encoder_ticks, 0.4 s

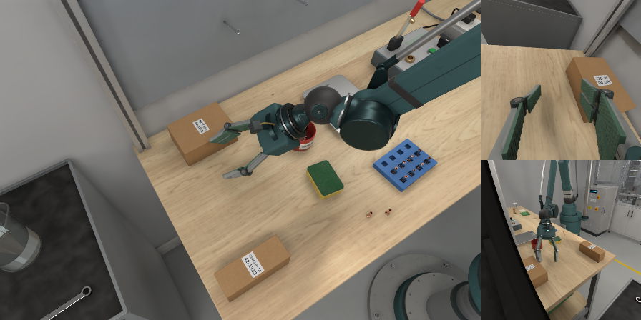R joints -34 33 150 27 46 123, 719 587 55, 39 66 -65, 92 -28 27, 94. Torso joints 180. Camera 275 771 800, 47 -24 -85, -52 -85 -5
1659,2421,3760,2351,2574,3447,94,180

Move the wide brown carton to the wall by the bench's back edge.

1676,2451,3740,2366,2594,3426,47,180
